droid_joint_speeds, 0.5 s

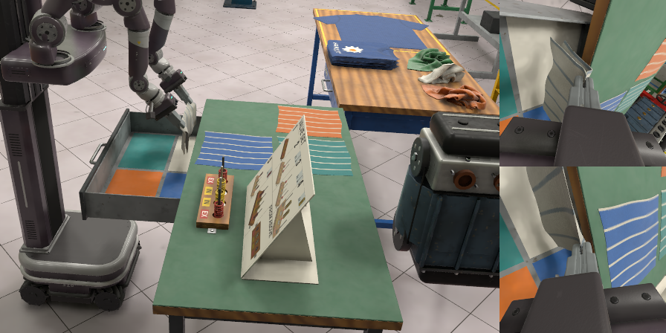R joints -15 33 61 88 -1 -42 -76, 458 -82 864, 62 17 -77, 78 -4 62, 2. L joints -9 60 15 121 0 -57 100, 455 125 866, 63 -10 -77, 77 6 63, 2. Torso joints 799. Base. Camera 743 -1823 1732, -1 86 -51, 100 5 6

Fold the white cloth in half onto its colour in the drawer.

[0.00, 0.02, -0.01, 0.00, 0.00, 0.00, 0.00, 1.00, 0.00, 0.00, 0.02, -0.02, 0.00, 0.00, 0.00, 1.00, 0.002, 0.000, 0.000, 0.000]
